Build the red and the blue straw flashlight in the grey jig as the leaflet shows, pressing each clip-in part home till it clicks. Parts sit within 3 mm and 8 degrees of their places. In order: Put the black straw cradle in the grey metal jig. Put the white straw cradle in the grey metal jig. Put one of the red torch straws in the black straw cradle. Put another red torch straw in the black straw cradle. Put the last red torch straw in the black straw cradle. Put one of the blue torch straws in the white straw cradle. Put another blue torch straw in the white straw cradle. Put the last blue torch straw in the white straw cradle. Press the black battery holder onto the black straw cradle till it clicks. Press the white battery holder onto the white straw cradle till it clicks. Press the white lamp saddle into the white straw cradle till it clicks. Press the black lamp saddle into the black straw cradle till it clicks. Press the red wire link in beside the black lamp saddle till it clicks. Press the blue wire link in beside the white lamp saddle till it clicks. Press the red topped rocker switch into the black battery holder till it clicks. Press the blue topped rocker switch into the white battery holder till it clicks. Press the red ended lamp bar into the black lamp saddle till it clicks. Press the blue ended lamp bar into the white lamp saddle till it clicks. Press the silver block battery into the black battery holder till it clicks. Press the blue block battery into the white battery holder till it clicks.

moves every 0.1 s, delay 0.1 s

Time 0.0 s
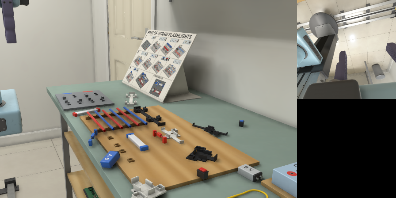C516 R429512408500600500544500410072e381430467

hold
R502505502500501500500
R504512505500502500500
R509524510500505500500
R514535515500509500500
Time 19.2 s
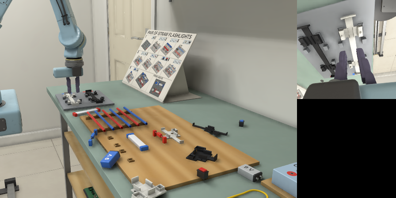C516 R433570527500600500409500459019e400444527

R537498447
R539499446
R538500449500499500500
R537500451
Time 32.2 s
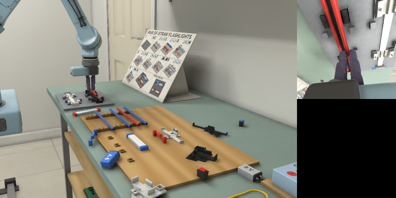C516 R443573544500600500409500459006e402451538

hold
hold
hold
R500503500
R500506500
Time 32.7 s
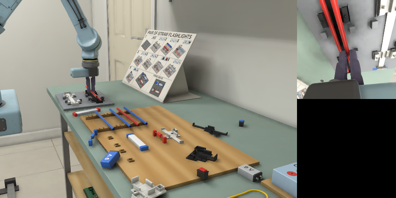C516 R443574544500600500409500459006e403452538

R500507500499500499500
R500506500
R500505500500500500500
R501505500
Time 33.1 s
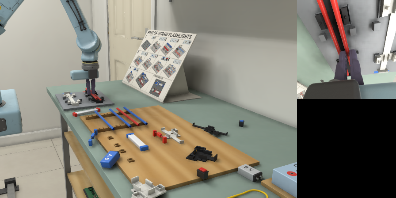C516 R443576544501600499409500459006e404454540

R501505501
R500504501
R500502500
hold
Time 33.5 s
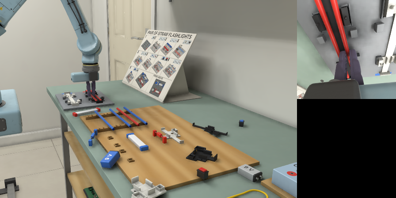C516 R443579545500600500409500459006e405455540

hold
R500500500500500500514
R500500500500500500505
hold
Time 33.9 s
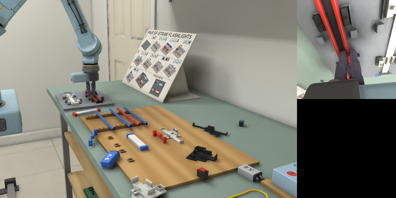C516 R443579544500600500409500459012e406455540

hold
hold
R500499500
R500496500
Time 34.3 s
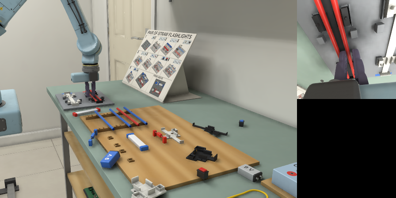C516 R443579544500600500409500459011e405455540

R500490500
R501485498
R506483490
R513484480
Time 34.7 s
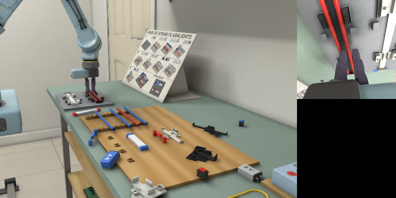C516 R444574544500600500409500459011e403453539

R522488465
R530493454500499500511
R535497448
R536500447500499500500
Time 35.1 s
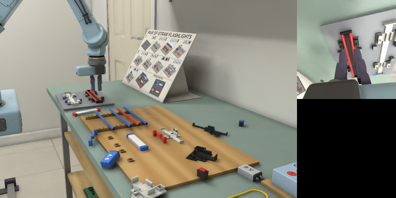C516 R454569528500600500409500458019e408450530

R534501447
R533500447500499500500
R533500446
R533502447500499500500
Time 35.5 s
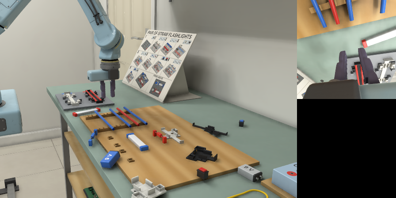C516 R471569502500600500410500457022e423453513

R530502451
R525501458
R520500467
R517501473
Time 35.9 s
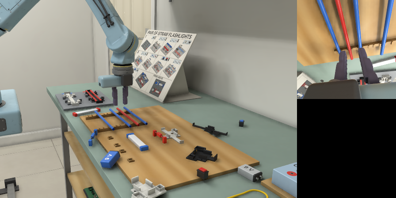C516 R481570485500600500410500456022e430457505

R512503482
R506504490
R502503497
R501501499
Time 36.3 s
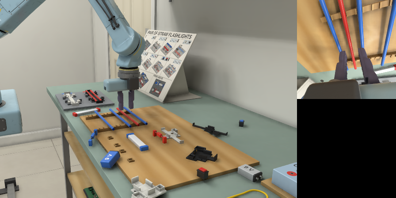C516 R486571478500600500410500456022e435460499

R500500500
hold
R500501500500500500493
R500504500500499500500
R499508499
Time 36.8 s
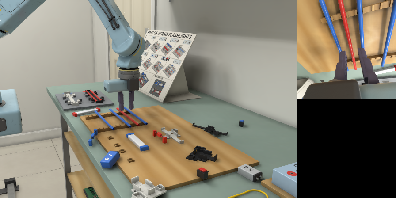C516 R486572478500600500410500456019e435460499

R498509498
R499509499
R498509499
R498508499
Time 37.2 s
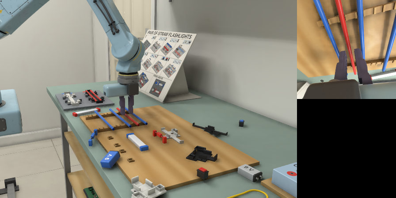C516 R485576477500600500410500455015e437462498

R498504499
hold
R499500500
R500500500500500500485
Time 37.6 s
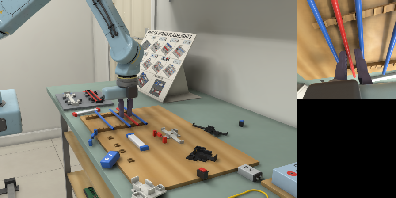C516 R485577477500600500410500455015e437463498

hold
hold
hold
hold
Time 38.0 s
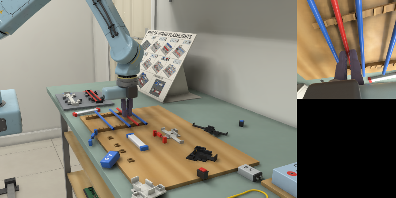C516 R485577477500600500410500455006e437463498

hold
R500493500
R499487501
R494485510
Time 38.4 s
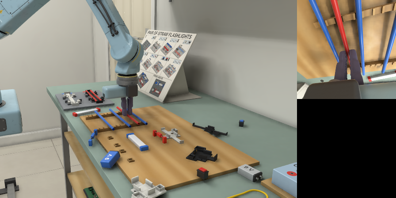C516 R485575477500600500410500456006e437462498

R488488522
R479490537
R471493549
R469495555500501500500
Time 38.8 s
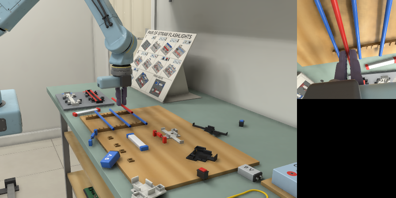C516 R478570489500600500410500456006e430456504

R469497556
R470500556500501500500
R470501557
R470501557500501501500
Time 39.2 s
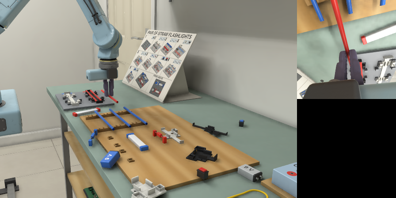C516 R463569516500600500410500457006e416451522

R470501555
R472503550500501500500
R475504543
R480505535
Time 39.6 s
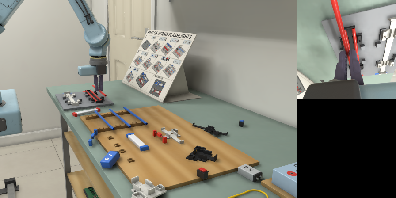C516 R452570536500600500409500458006e408451532

R484505527
R490507517
R495509507
R499507502
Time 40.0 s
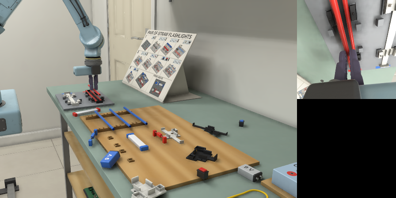C516 R446573546500600500409500458006e403453539

R500502500
R500500500501501500500
hold
R500500500500500500500
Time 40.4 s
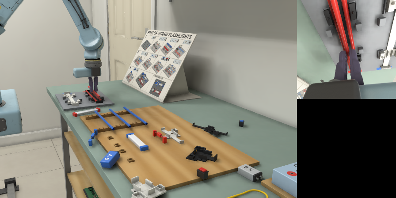C516 R446574546500600501409500459006e403453539

R500500500
R500502499
R500505499
R499506499
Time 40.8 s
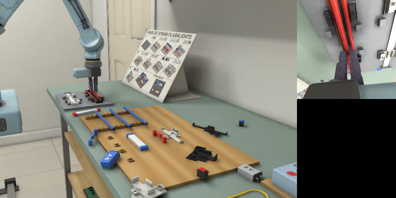C516 R445575546500600500409500459006e403454539

R499506499
R499505499
R500504499
hold
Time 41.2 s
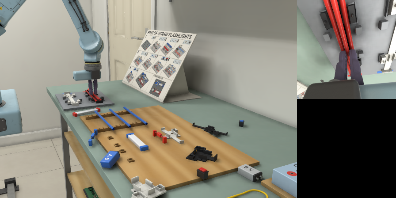C516 R445577545500600500409500459006e405455540

R500501500
hold
hold
R500500500499499500514
R500500500499499500505
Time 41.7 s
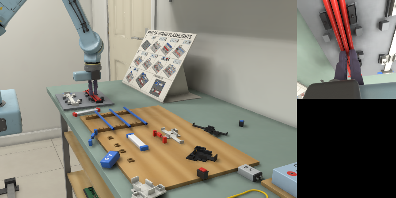C516 R445577545500600500409500458008e405455540

R500500500500500500500
hold
hold
R501498500
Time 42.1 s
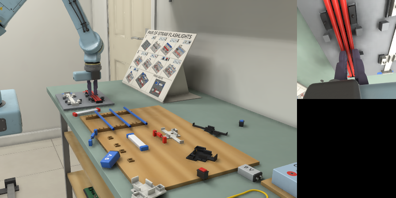C516 R445577545500600500409500458011e405455540

R501495500
R501491500
R500488500
R500486500
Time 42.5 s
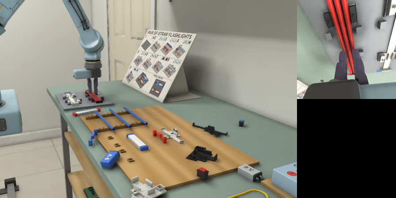C516 R446575545500600500409500458011e404454540

R500487500
R500492500
hold
hold
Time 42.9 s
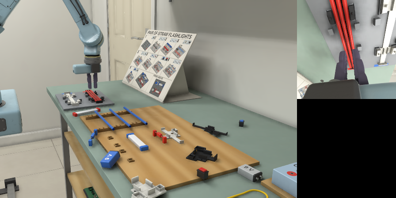C516 R445570545500600500409500458011e401451538

hold
B500497500
B500487500
B500474500
B500461500
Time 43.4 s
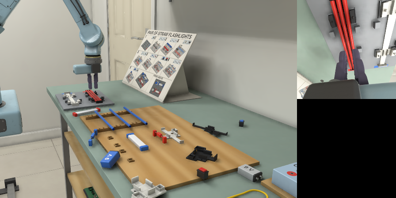C516 R447570542500600500409500458011e402451536

B500451500
B500443500
B500440500
B500440500
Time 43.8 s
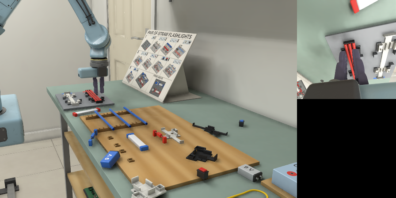C516 R458570519500600500409500458011e413451512

B500444500
B500450501
B500461501
B500472500
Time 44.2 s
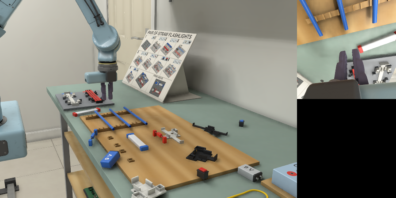C516 R467570500500600500409500458011e423451493

B500486500
hold
hold
hold
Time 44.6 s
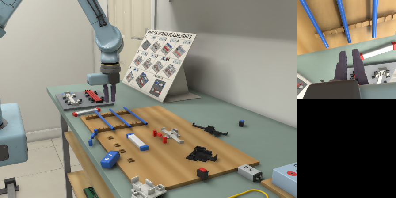C516 R469570497500600500409500458011e424451490

hold
hold
R499500493
R499500485500500500511
R499499474500499500500
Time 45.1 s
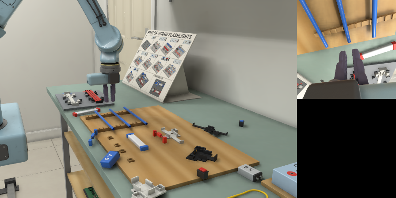C516 R469570495500600500409500458011e425451488

R498499465
R498499460500499500500
R499500461500498500500
R499501467
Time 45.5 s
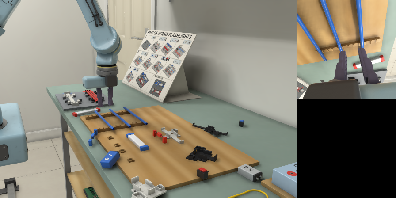C516 R468570480500600500410500456022e430447478

R499501475
R499502483500500500500
R499504488
hold
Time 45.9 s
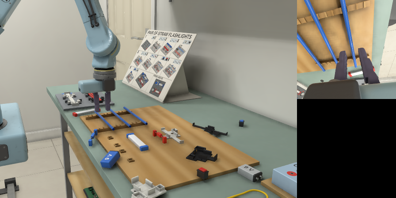C516 R468571470500600500410500456022e433446472

hold
hold
hold
R501504499500500500494
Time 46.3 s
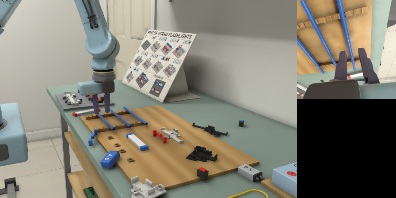C516 R468571469500600500410500456022e433446472

R501508499
R500510499
R499509500
R499508499
